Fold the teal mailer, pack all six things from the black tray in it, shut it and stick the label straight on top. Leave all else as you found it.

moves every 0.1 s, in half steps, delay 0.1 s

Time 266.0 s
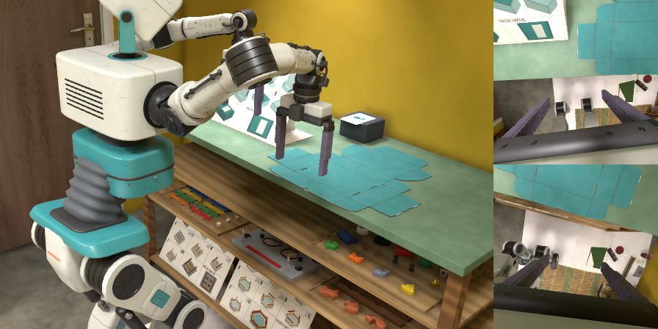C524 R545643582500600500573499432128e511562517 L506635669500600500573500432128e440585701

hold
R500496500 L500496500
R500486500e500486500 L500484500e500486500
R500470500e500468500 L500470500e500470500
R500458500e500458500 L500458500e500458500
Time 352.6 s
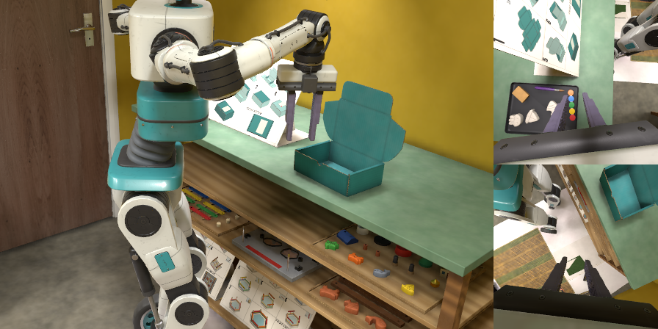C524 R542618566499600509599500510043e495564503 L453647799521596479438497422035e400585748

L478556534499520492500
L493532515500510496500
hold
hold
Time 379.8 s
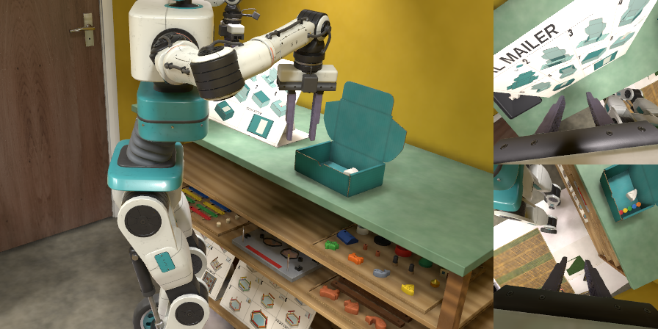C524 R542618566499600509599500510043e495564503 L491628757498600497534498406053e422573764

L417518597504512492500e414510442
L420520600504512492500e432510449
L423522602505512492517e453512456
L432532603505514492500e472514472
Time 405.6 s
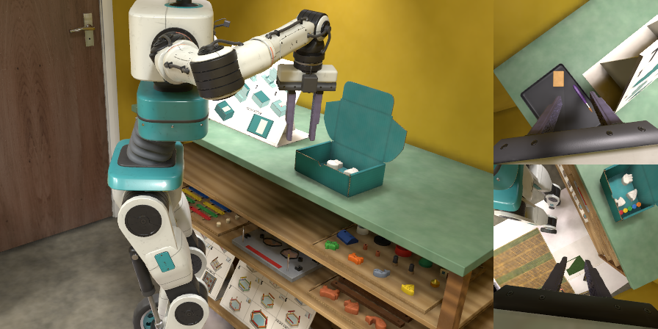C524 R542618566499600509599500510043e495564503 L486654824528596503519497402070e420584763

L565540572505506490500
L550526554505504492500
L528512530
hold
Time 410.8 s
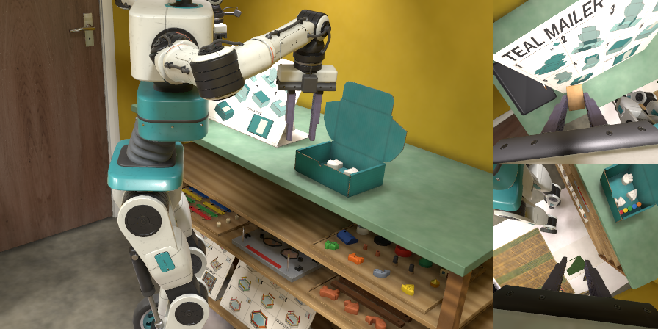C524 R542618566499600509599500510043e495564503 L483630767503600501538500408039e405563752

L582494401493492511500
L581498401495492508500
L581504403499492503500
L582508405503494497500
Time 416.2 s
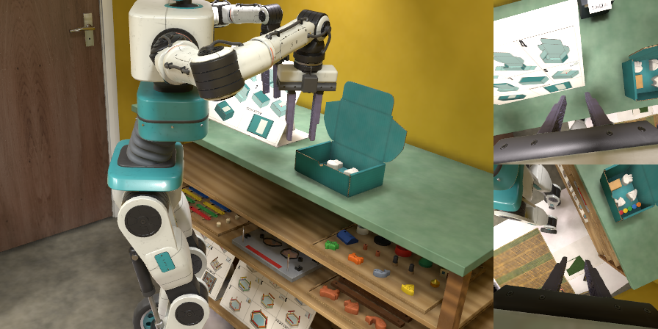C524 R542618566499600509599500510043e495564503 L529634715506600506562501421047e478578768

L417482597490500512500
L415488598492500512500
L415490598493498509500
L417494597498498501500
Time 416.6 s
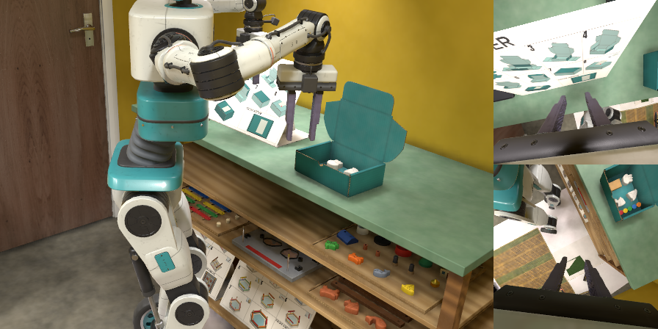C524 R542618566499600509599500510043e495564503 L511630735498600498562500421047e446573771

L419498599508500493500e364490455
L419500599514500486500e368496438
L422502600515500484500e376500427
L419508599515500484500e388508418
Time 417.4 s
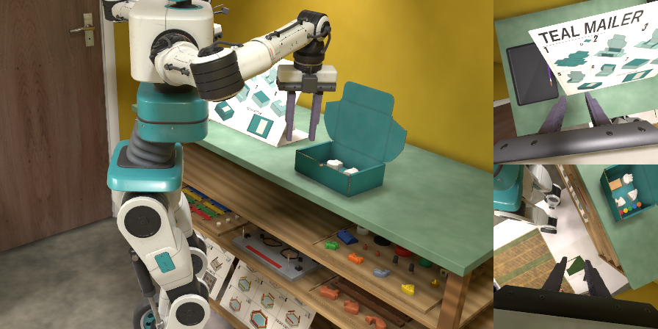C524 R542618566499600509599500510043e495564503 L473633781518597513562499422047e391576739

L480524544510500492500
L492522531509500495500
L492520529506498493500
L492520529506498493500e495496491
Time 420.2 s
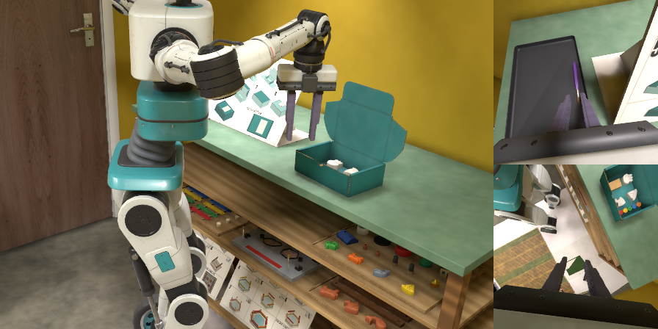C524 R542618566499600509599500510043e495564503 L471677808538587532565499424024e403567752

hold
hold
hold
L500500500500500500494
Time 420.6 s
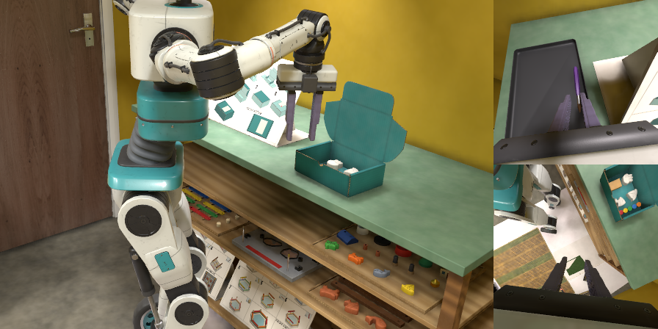C524 R542618566499600509599500510043e495564503 L473677811538587532565499424024e405568753

hold
hold
L500500500500500500494
hold
L500500500500500500496
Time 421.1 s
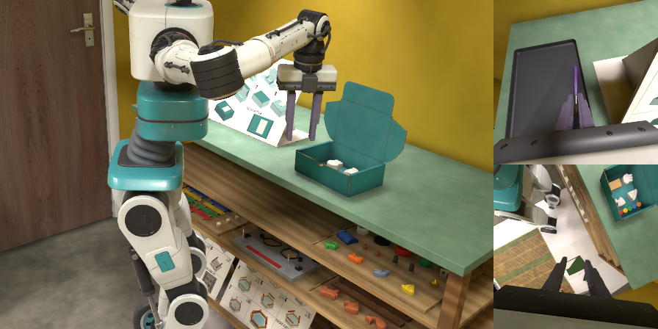C524 R542618566499600509599500510043e495564503 L473677811538587532565499424011e405568753

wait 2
L500500500500500500497
hold
L498490501
L498462501
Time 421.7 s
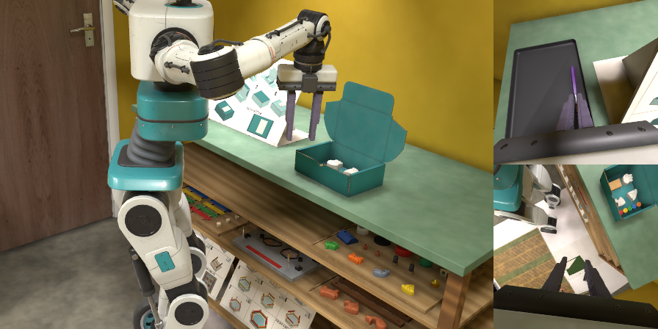C524 R542618566499600509599500510043e495564503 L473677811538587532565499424008e405568753

L497440499
L499430498
L502440499e480478475
L502468499e485494484
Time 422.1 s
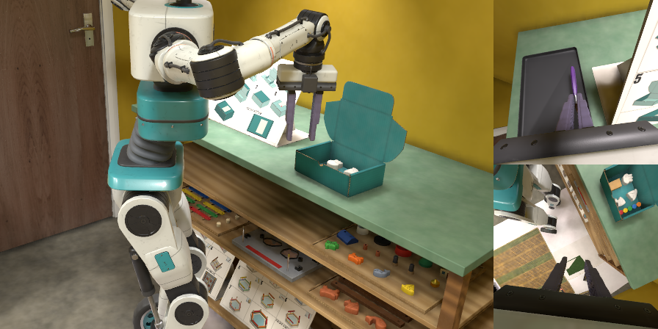C524 R542618566499600509599500510043e495564503 L472664811538587532565500424008e401561748

hold
hold
hold
L500500500
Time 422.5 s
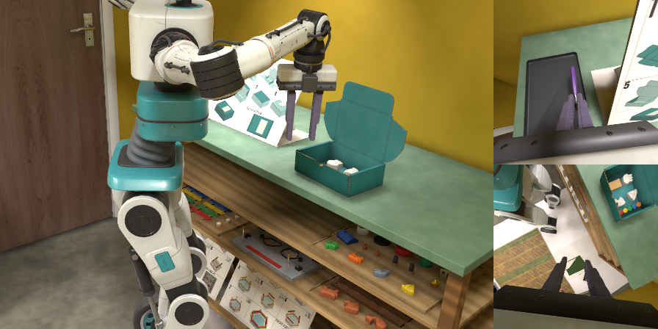C524 R542618566499600509599500510043e495564503 L473662811538587532565499424008e400562747

L499498498
L489468487498506505500
L477430472496514512500
L468404461494518517500
L467394457492520518500
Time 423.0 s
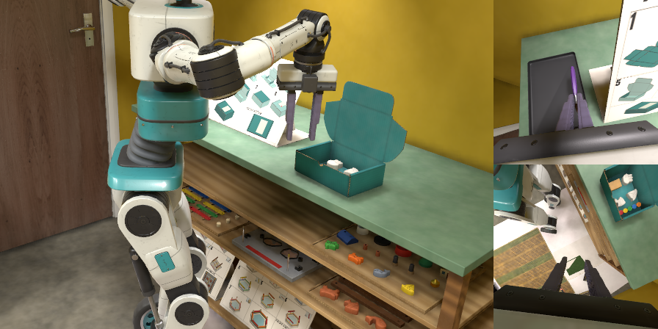C524 R542618566499600509599500510043e495564503 L470655808536589529561501421008e397558744

L476416464493518515500
L488450474495512510500
L495470481496508506500e494498489
L497474482495508504500e476554492
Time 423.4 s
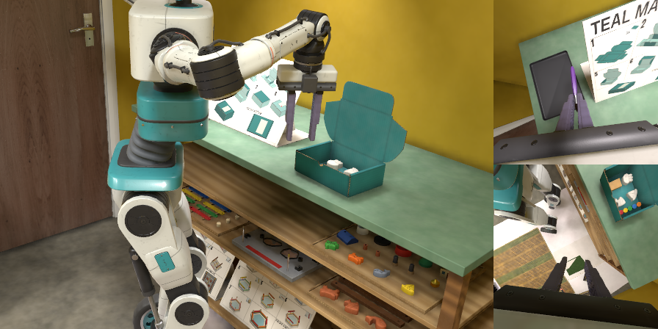C524 R542618565499600509599500510043e495564503 L465637800529593521551504414008e394550736

L494472483498506505500e468592495
L493472486498506507500e483564500
L493472486498506507500e496524501
L505466473495510510500e500512506
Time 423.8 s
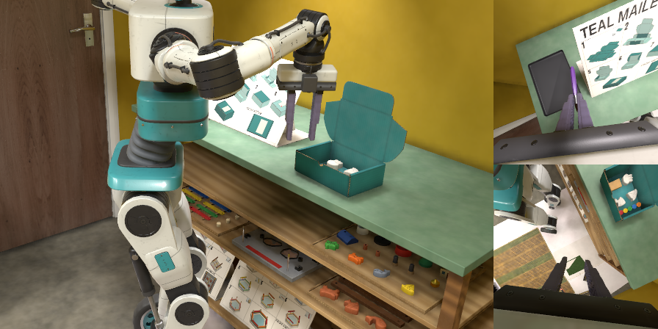C524 R541618566499600509599500510043e495564503 L463631796526595518546504411008e390562734

L524450440493518515500e513494518
L546446412491524522500
L568462402489526523500
L582480401489524521500
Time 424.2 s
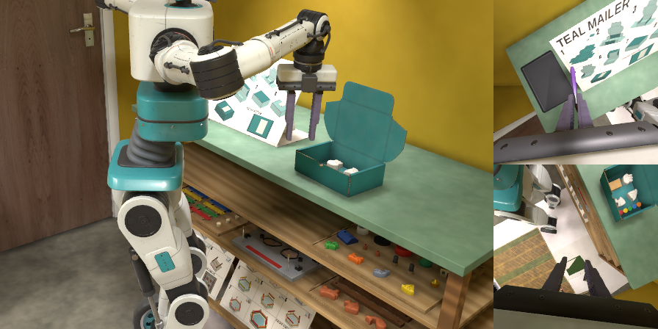C524 R541618566499600509599500510043e495564503 L468621784517598512534505406008e392560738

L589490401491524521500
L588496399491524521500
L586502399490522519500
L585508402490516514500
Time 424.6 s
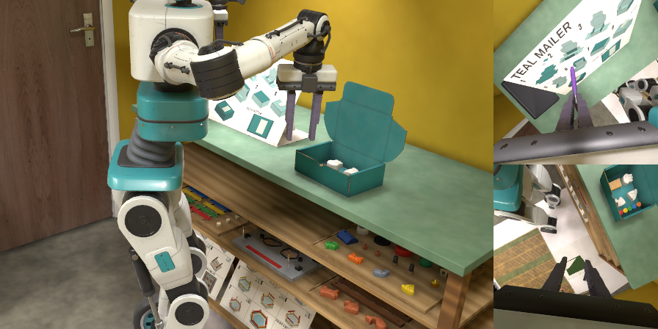C524 R542618566499600509599500510043e495564503 L486617763501600504516504401008e410554754

L586512406497504503500
L588518405501492491500
L588524403503486484500
L585528402504484483500
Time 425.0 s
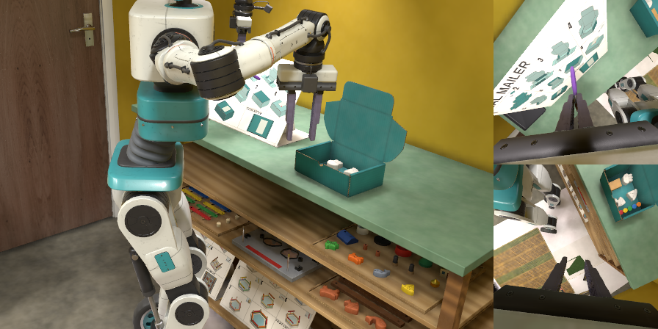C524 R542618566499600508599500510043e496564503 L505620742497600502512502401008e438563769

L582530401504484483500e658610499
L582532399504484483500e652584477
L582532399504484483500e642546462
L580532400504482483500e630518453
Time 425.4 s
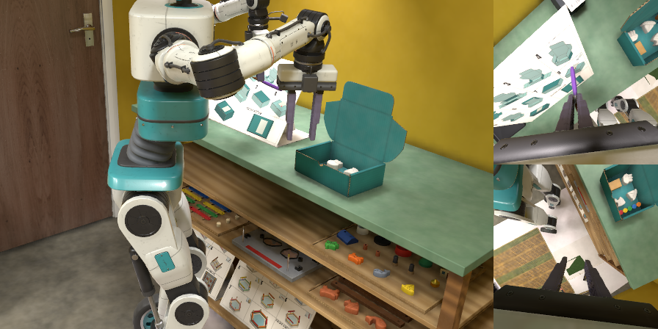C524 R542618566499600508599500510043e496564503 L523626720509599507524504403008e471585769

L580532400504482482500e619492447
L580534400504484482500e612476439
L581536401504484483500e607468428
L579540404504484483500e599478416
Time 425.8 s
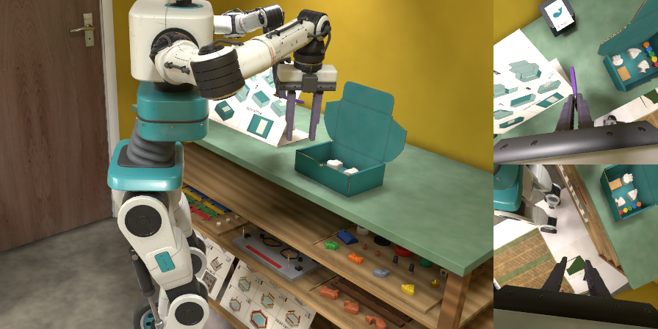C524 R542618566499600508599500510043e496564503 L541634698520597513537505407008e499585757

L577544403504484483500e589492407
L573548398504484483500e580508395
L569550393502484482500
L564552393502484482500
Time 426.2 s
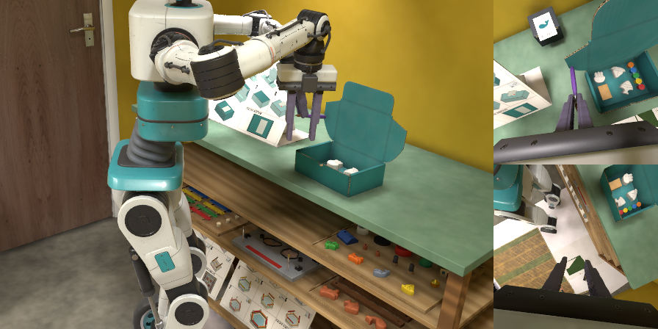C524 R542618566499600508599500510043e496564503 L558643677529593521549505413008e520583735

L565552394504484483500
L563548406503486486500
L550536428502490489500e515516409
L531524452501494491500e506506442
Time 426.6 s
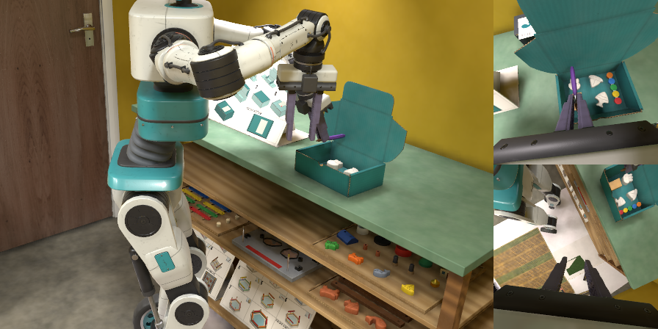C524 R542618565499600508599500510043e496564503 L573654652537588530560501420008e530590703

L515512477
hold
hold
hold
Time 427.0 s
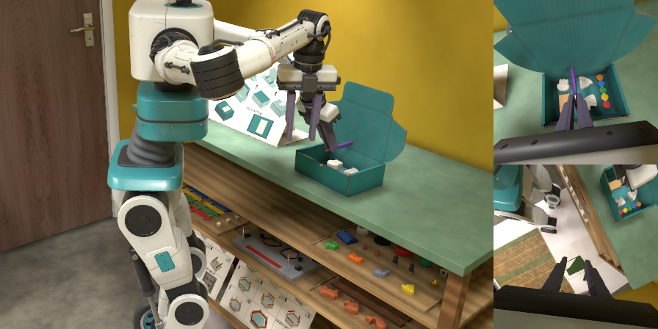C524 R542618566499600509599500510043e495564503 L576656648539587531562500421008e531590699

hold
L495532498
L492562496
L495572498
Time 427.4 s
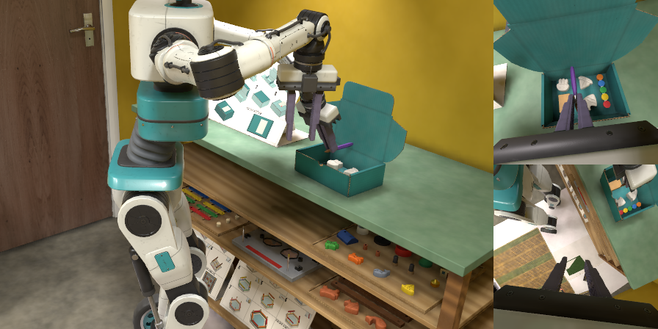C524 R542618566499600509599500510043e495564503 L575661648539587530562500421008e530594699

L499564498
L500550500
L500534500499500498500
L498526501e499506496
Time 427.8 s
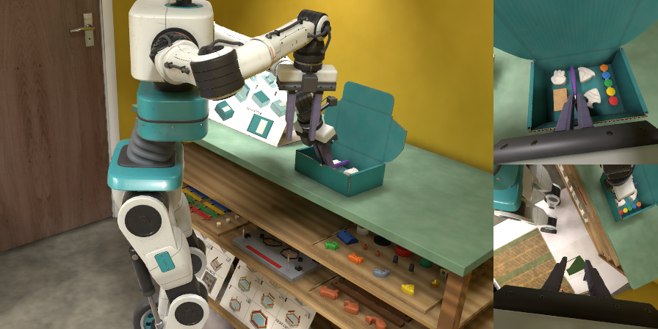C524 R542618566499600509599500510043e495564503 L575673647539587531562500421008e528600698

L498520501500500500506
L501512502
L500504500
hold
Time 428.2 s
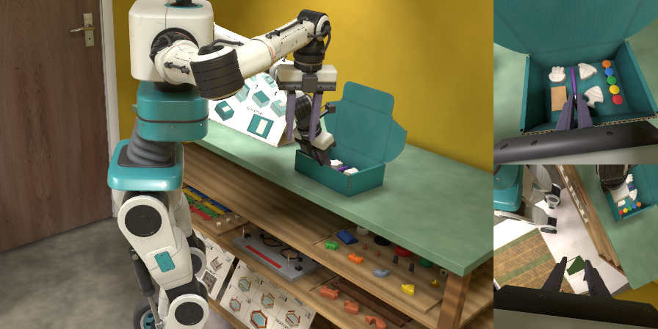C524 R542618566499600509599500510043e495564503 L575677648539587531562500421008e528601697

hold
hold
L502468499
L503432501500500500530
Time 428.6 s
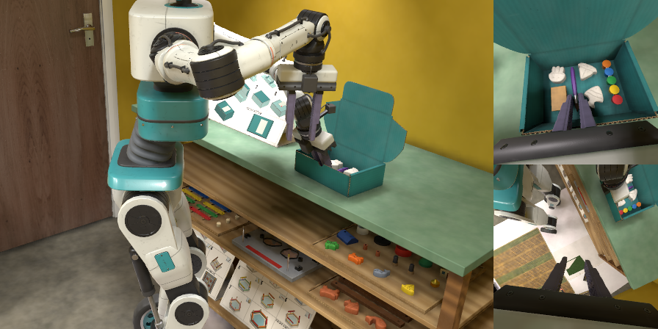C524 R542618566499600509599500510043e495564503 L575676648539587531562500421014e528601697

L500402504
L492388514499502503500e512444527
L472394538496512508500e505442564
L453410562497522514500e492450597
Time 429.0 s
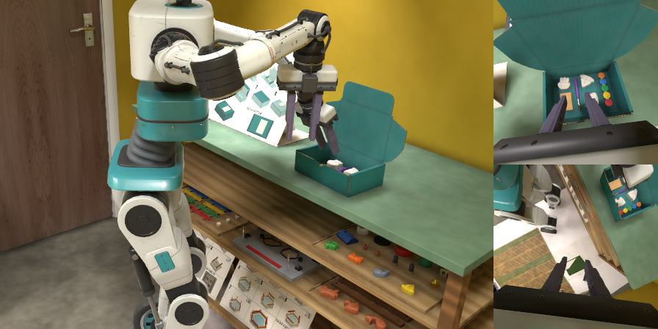C524 R542618565499600509599500510043e495564503 L574654650539587529560499420044e530592702

L444418579496526517500e478446613
L441420582496526517500e467432613
L437422583496526517500e454440611
Re500498500 L437422581494526519500e441456605
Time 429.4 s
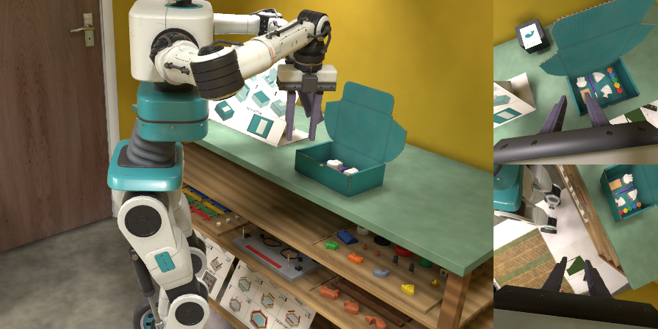C524 R542618566499600509599500510043e495564503 L562636666535592518543501410044e526579725

L437422581494526519500e433464600
L438424581496526518500
L439422583496526517500
L443422581496526517500e412460573
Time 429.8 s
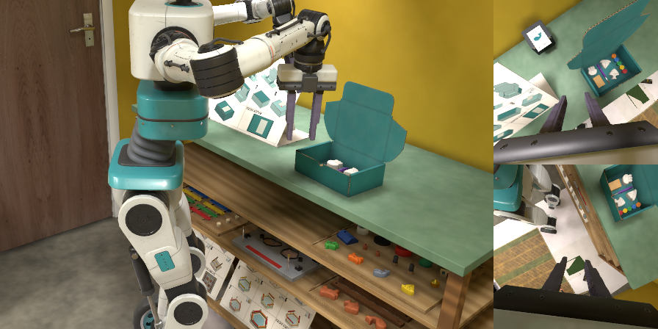C524 R542618566499600509599500510043e495563503 L546617686525597506522501402044e507569752

L454436566495520515500e425462551
L468456546496514512500
L484480525
L495496508501502504500
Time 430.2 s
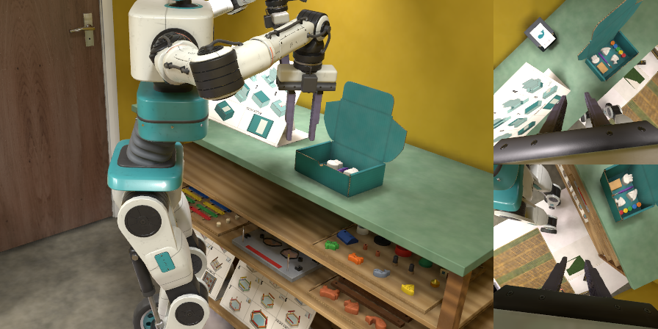C524 R542618566499600509599500510043e495564503 L539606696518598501510499401044e496565759

hold
hold
hold
B500500495
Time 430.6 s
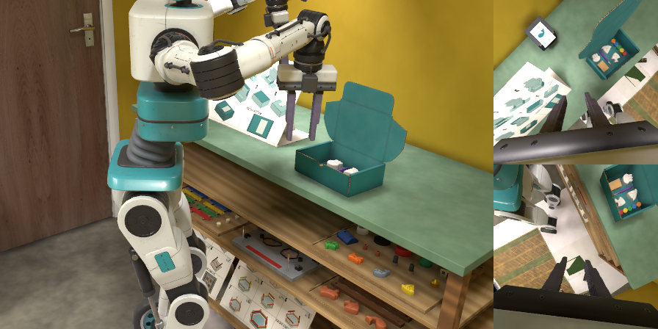C524 R542618566499600509599500510043e495564503 L539606697517598501510500400044e495564760

B500500487
B500500478
R499500498 B500500469
L501500497 B500500461
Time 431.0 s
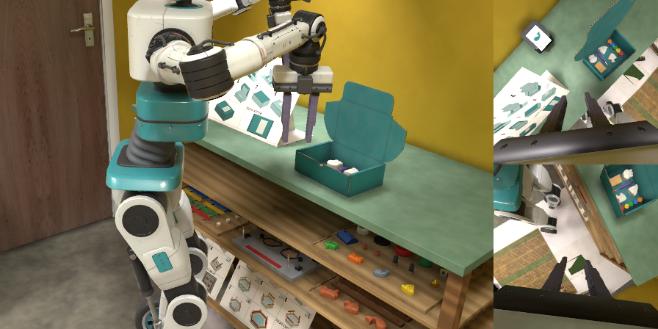C524 R538618561500600509600500505043e491564501 L542606692517598500505500400044e500564758

B500500453
R499500498 B500500446
B500500439
B500500434
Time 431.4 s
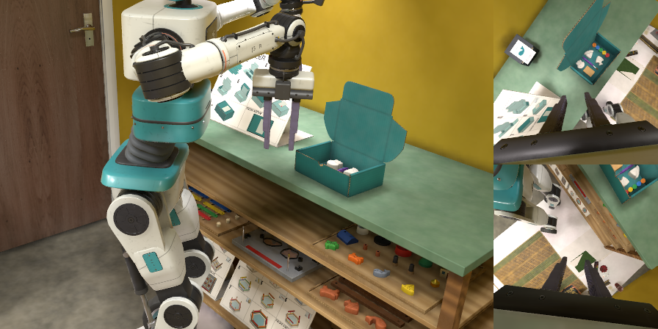C524 R524618546501600509599500488043e465564496 L551606675517599497488500401044e522564746

B500500429
B500500425
B500500422
B500500420
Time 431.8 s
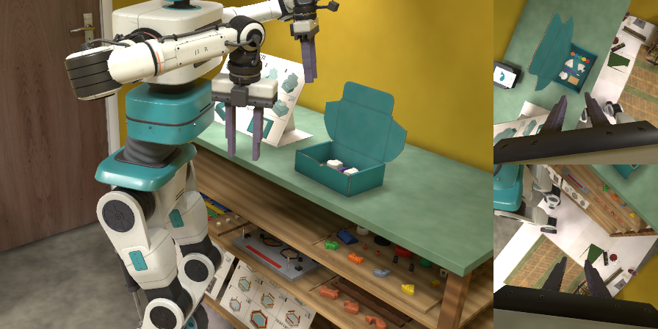C524 R502618531503600508594500466043e433564495 L558606650516599494465500406044e546564726

B500500419
R498500501 B500500419
L499498498 B500500421
B500500423
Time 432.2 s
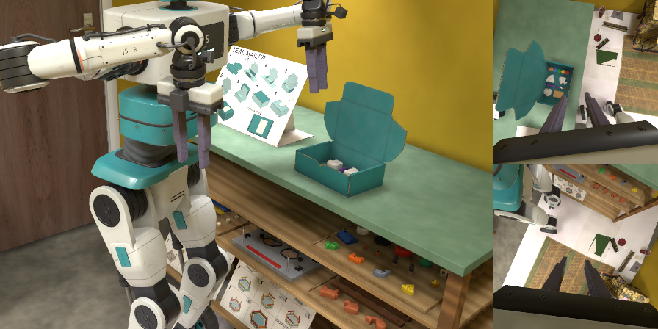C524 R479618522505600507584500446043e408564501 L559606626514599491446500416044e562564706

L500500500 B500500426
B500500430
B500500436
B500500442
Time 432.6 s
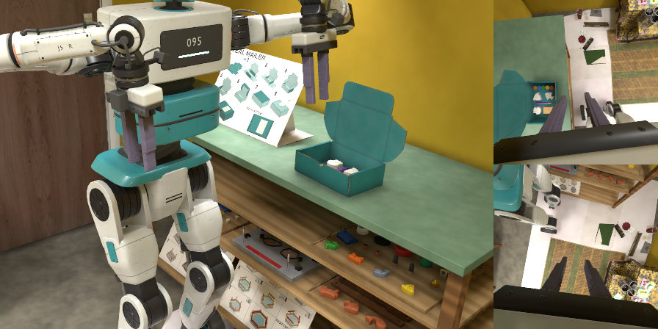C524 R454618518507600506570500429043e379564513 L555606602512599488429500430044e575564678

R502500499 B500500448
L501500502 B500500455
B500500463
B500500472
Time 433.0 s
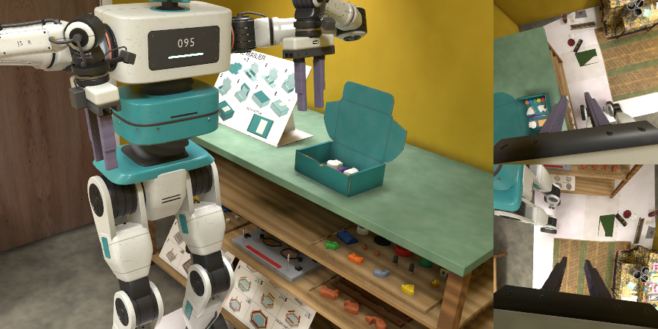C524 R436618518507600505559500419043e361564526 L549606586510599486419500441044e581564657

B500500481
R502500499 L503500501 B500500490
B503500497
R503500501 B511500501
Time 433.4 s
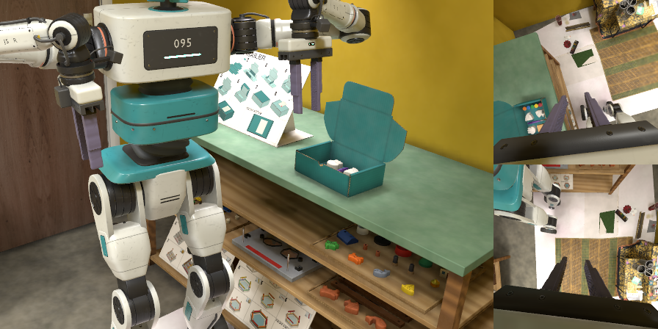C524 R431618519508600504554500416043e354564532 L547606582509599485416500446044e582564649

B523500501
B535500500
B546500500
B554500500
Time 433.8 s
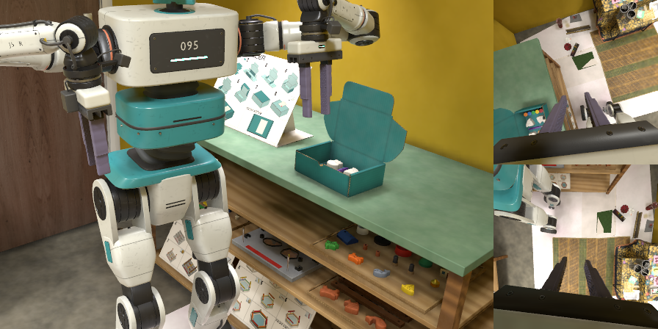C524 R438618510508600504555499416043e359564524 L553606572509598485416500445044e587564642

B560500500
B563500500
B564500500
B562500500
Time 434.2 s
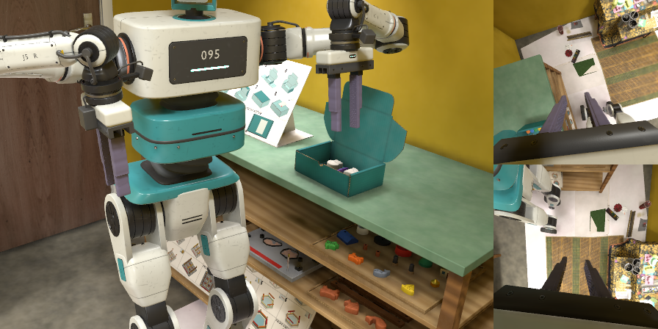C524 R452618487507600504555500416043e373564502 L568606550509598485416500445044e601564621

B559500500
B553500500
B545500500
B535500500
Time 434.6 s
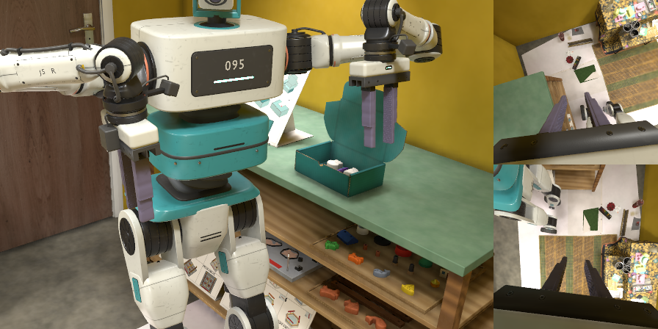C524 R466618466507600505555500416043e388564480 L582607528509599486416500445044e616564599

B524500500
B512500500
B503500502
B499500507
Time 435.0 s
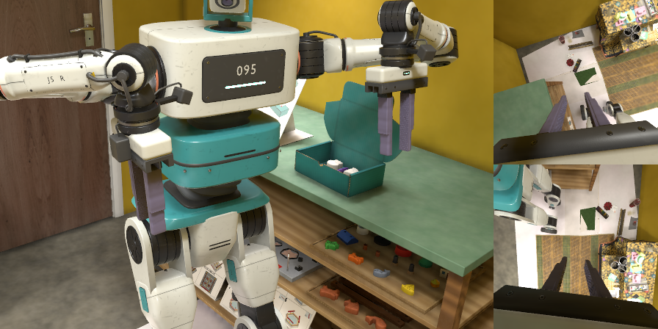C524 R471618458507600505555500416043e394564471 L587607521509599486416500445044e622564589

B499500513
B500500520
B501500526
L501500502 B501500532
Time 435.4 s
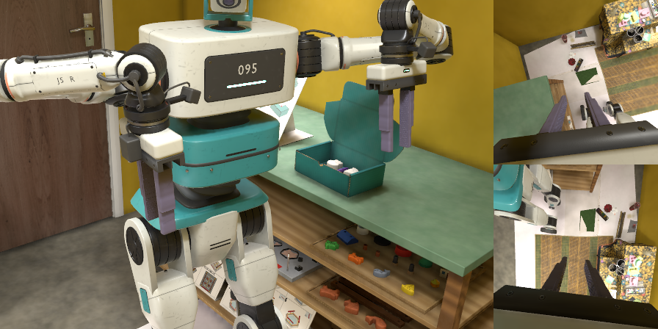C524 R477618458507600505560500420043e400564466 L589606527510598486420500441044e620564597

R502500499 B501500538
B500500544
B500500549
B500500554
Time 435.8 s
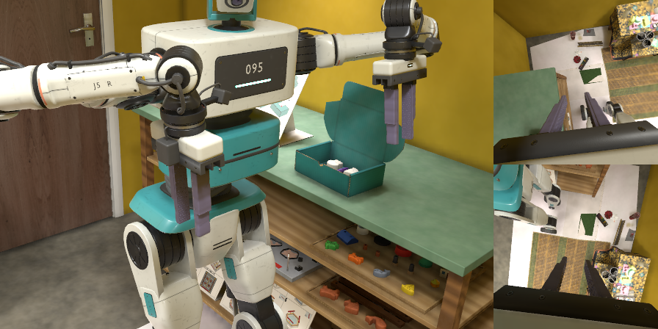C524 R491618457506600506568500427043e411564458 L593606539511598487427500432044e618564609

B500500559
L501500502 B500500564
B500500568
B500500572
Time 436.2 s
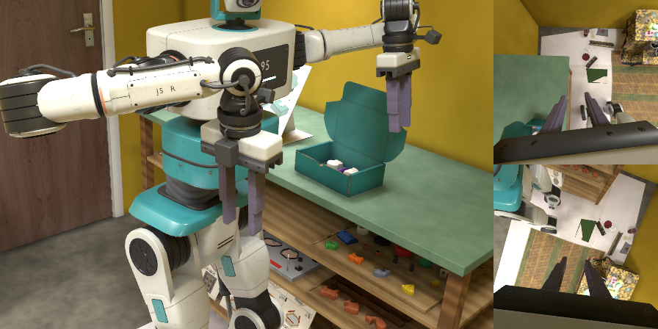C524 R512618460505600507581500441043e432564446 L598606559514598489441500420044e609564632

B500500575
B500500577
R501500502 B500500579
B500500582
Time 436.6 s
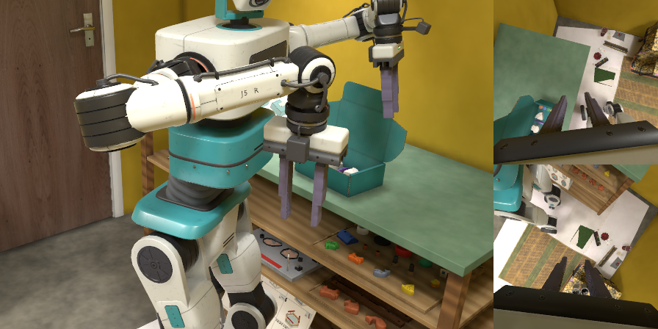C524 R537618469503600508592500461043e462564437 L598606585516598493461499408044e592564658

B500500583
B500500584
B500500584
B500500584
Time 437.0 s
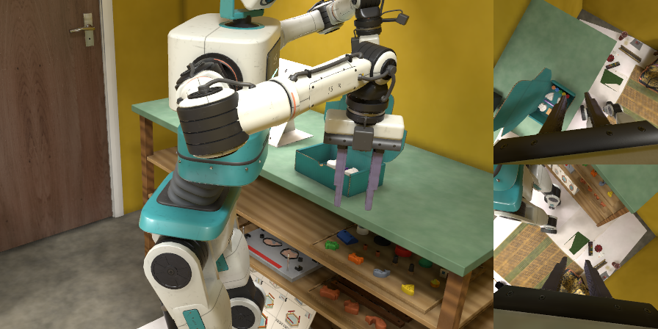C524 R562618485501600509599500486043e498564435 L591606613517598497485499401044e567564682

B500500583
B500500581
B500500580
B500500578
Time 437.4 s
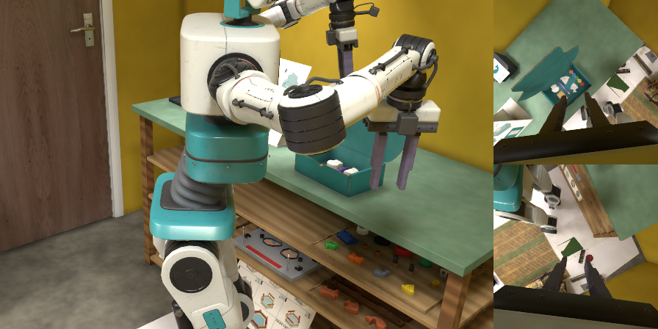C524 R582618506499600509599500511043e532564442 L578606637517598501511499401044e537564698

B500500575
B500500571
B500500568
B500500564
